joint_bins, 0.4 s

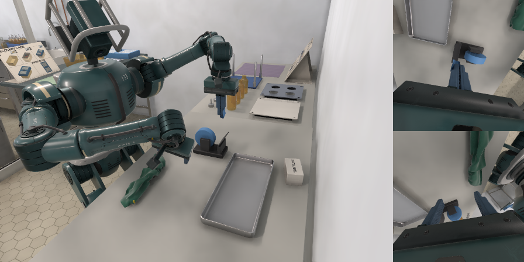R joints 94 25 -88 77 129 -90 -56, 448 -33 1001, -44 40 -81, -88 -39 28, 72. L joints 122 44 -107 97 -67 93 -24, 459 209 1062, 0 0 -100, -96 -26 0, 2. Torso joints 352. Base. Camera 933 -485 1440, -57 67 -48, 77 63 -5

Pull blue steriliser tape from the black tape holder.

112 133 148 131 136 153 118 157 126 129 127 130 126 126 129 6 132 128 128 128
